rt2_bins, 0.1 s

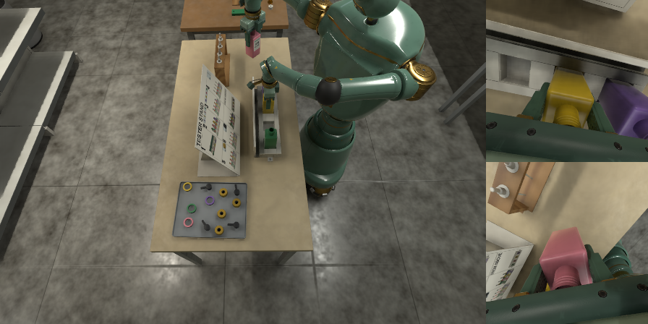R 307 -391 257, 0 0 -100, -99 -16 0, 51. L 379 -173 89, 0 1 -100, -58 -81 0, 51. Base. Camera 929 443 1071, -24 -38 -89, -81 58 -3

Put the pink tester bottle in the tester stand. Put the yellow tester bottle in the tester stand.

0 128 128 128 128 128 128 151 128 128 127 128 128 129 152 128 128 128
